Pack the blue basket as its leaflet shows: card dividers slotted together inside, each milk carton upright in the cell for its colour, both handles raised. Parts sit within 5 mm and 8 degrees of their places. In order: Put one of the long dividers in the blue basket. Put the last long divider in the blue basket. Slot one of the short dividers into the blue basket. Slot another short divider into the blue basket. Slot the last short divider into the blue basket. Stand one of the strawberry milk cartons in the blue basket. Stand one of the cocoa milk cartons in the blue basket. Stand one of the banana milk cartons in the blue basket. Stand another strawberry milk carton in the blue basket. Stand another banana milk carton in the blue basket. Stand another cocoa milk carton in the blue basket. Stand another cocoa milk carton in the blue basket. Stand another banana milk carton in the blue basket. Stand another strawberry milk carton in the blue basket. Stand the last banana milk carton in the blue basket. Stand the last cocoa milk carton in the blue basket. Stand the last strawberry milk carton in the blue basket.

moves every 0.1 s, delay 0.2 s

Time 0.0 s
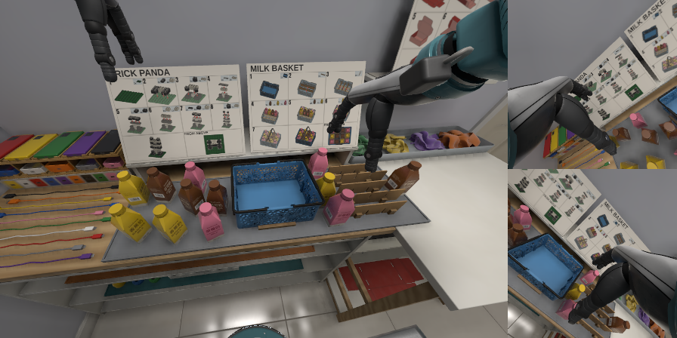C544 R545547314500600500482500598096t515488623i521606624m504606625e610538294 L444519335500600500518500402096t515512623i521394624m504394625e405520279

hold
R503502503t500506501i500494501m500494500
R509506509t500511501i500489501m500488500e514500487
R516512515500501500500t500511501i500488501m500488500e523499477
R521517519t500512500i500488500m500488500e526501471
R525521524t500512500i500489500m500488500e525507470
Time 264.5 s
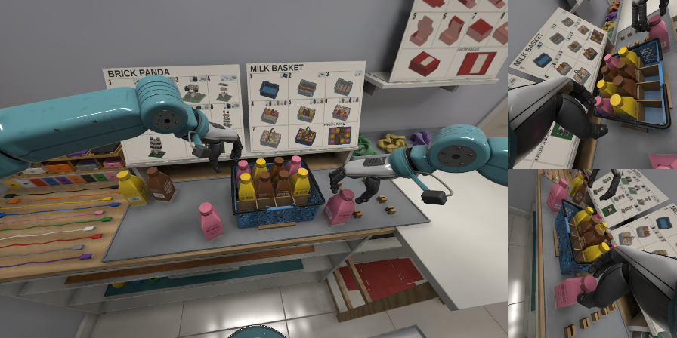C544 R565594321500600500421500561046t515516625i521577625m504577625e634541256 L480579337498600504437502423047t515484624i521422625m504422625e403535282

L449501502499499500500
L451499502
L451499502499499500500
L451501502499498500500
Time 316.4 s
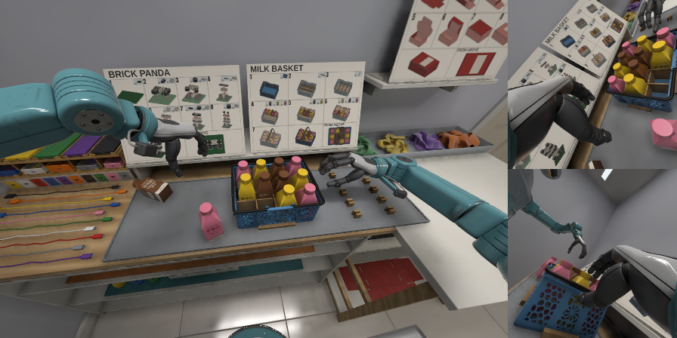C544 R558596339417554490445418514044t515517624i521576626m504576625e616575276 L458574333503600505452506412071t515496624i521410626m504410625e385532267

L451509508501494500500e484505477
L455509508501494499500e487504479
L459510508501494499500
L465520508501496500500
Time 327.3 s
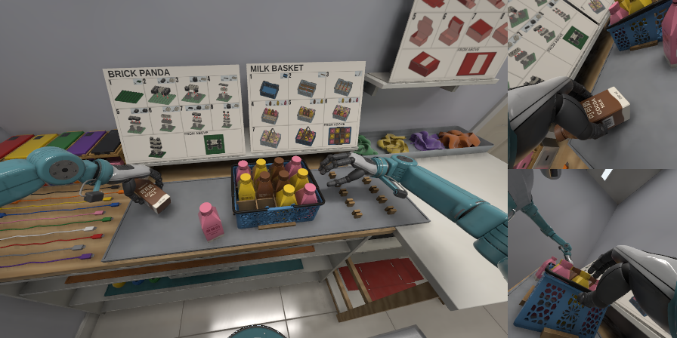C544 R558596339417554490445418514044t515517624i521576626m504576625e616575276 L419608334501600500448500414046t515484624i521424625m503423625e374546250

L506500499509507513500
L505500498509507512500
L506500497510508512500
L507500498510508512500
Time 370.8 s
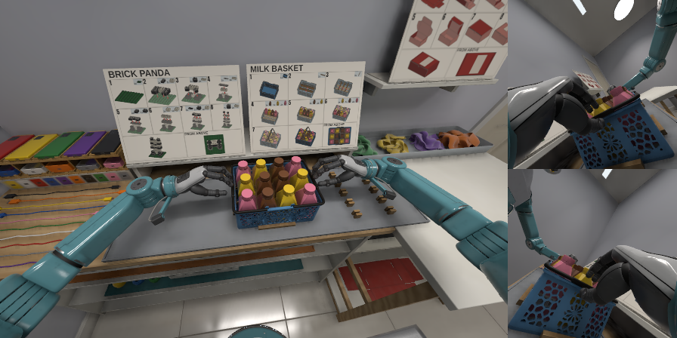C544 R551599340417554490445418514024t515526624i521564625m504566625e612580277 L480599332584554509450582473023t515472624i521435625m504434625e401590258

R495501499t501514496i500490497m500495498e497505498 L506501501t500496499i500503499m500501500
R497501499t500502500i500498500m500499500e497505498 L504501501t501492498i500505499m500504500
Rt500499501i500504501m500501500 Lt500502501i500497501m500501501
Rt500497501 L501500500t499505501i500496501
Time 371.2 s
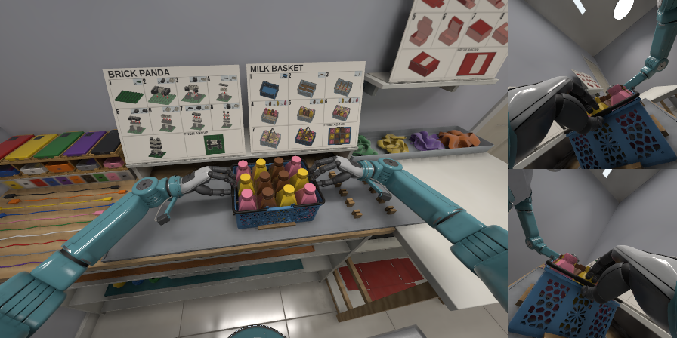C544 R549600340417555490444418514013t515532623i521558624m504562624e611583276 L483600332583554509450582473016t515468623i521439624m504435625e403591259

Li500494501
Lt500503501i500498500m500499500
hold
Ri500499500m500499500 Lt500499500m500501500
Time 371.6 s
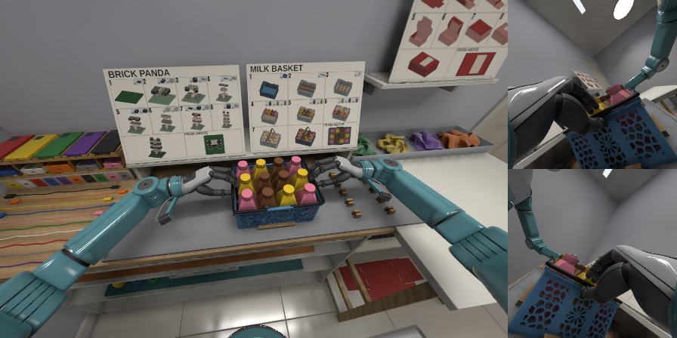C544 R549600340417555490445418514020t515529624i521564625m504564625e610584276 L484600332583554509450582473020t515471624i521436625m504436626e403591259

R498499499t501504499i500498499 L499498500t500498500i500501500
R498497499500500499500t501507499i500496499 L499496500
R498495499500500498500e500501498 L500494500i500501500
R498493499500500497500e500502498 L500494499500500501500
R496492499501500496500e501500499 L501494499
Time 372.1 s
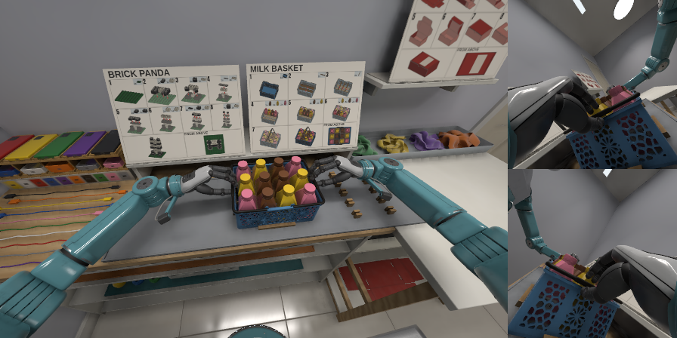C544 R549599339418556490443419514018t514529624i521561624m504563625e611583275 L484599332583554509450582473019t515470625i521436625m504437626e403591259

R495492499501500496500t501501500i500503501e502499499 L502493500500500501500
R494490499501500495500t502503499e502498500 L504492500500500502500
R493491499501500494500e502497500 L504491500500500502500
R494489499501500494500t503507499e504494501 L503491500500500502500
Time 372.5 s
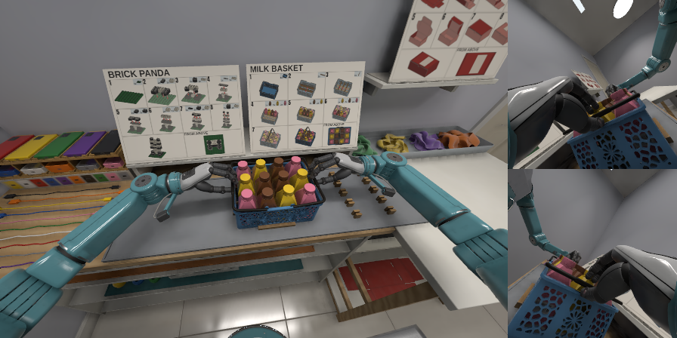C544 R548597339421561491439422514020t514527625i521561625m504563625e611583275 L484596332582556509448581473019t515471625i521437625m504437626e402590260

R494488499501500494500t503510498 L503491500500500502500
R495488500501500493500t500502500m500500501 L504490501500500502500
R495489500501500493500 L505489501500500502500
R494489499501500493500 L505489501500500502500
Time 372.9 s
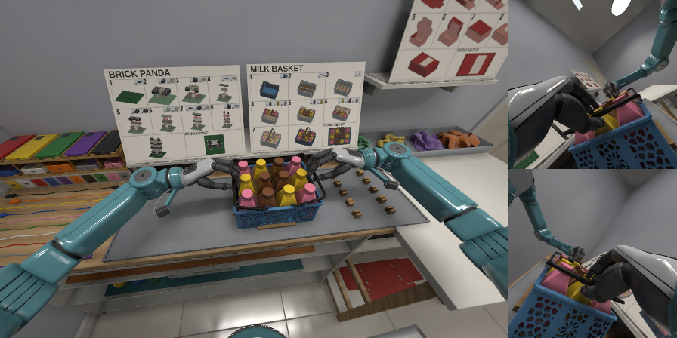C544 R546593339427568492431428512016t516532624i521563625m504563625e613581275 L486592332581558509446579473019t515470625i521437625m504437626e400587261

R494489498500500493500 L505489501499500502500
R495489499500500493500 L505490501499500502500
R495491500501500493500 L504492500500500502500
R495492501501500495500 L503494500
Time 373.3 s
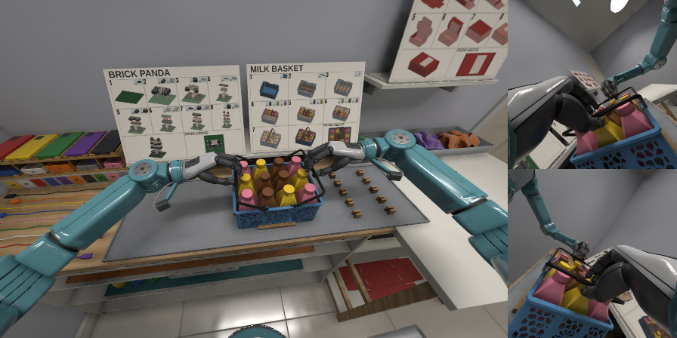C544 R544588339435576492424436512017t515531624i521563625m504563626e615577276 L488588333579561509443577472019t515470625i521437625m504437626e400584263

R496494500501500496500 L503494500500500501500
R497497500
R499499500
hold
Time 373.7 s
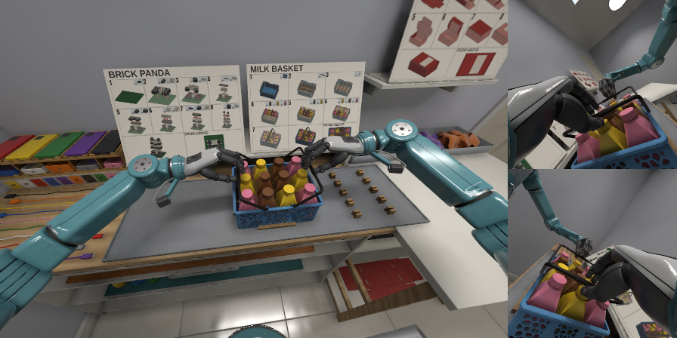C544 R542586339441581493419442511017t515531624i521563625m504563626e616574278 L490585333578563509442576472019t515470625i521437625m504437626e399582265

hold
R499498500500500499500
R497496499500500497500
R494494499500500495500
R492493499501500493500
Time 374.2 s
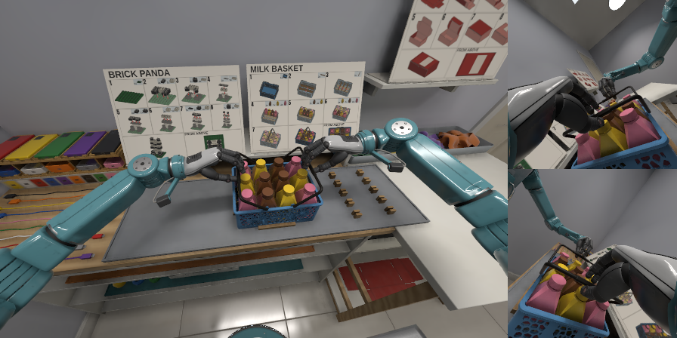C544 R542585339442581493419443511017t515531624i521563625m504563626e616574278 L489585333578563509442576472019t515470625i521437625m504437626e399581265

R490492499501500492500
R488491499501500492500
R487491498501500491500
R488491498501500491500
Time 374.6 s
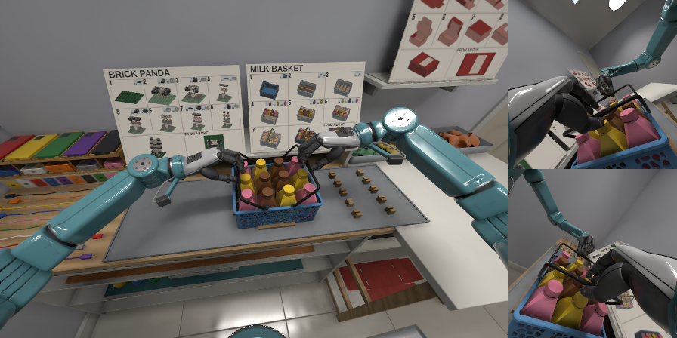C544 R538582338451587494413451511017t515531624i521563625m504563626e615571281 L489585333578563509442576472019t515470625i521437625m504437626e399581265

R488492499501500492500
R487493499501500492500
R486494499501500491500
R486494498501500491500
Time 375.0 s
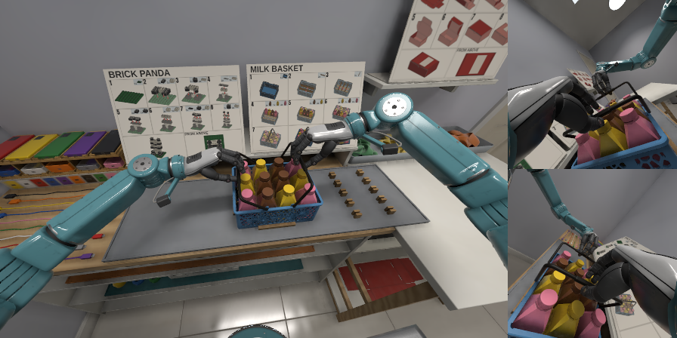C544 R534579338462592495408463510017t515531624i521563625m504563626e613567285 L489585333578563509442576472019t515470625i521437625m504437626e399581265

R486495498501500492500
R485496498502500492500e491491513
R485498498501500491500e490491513
R485499498501500491500
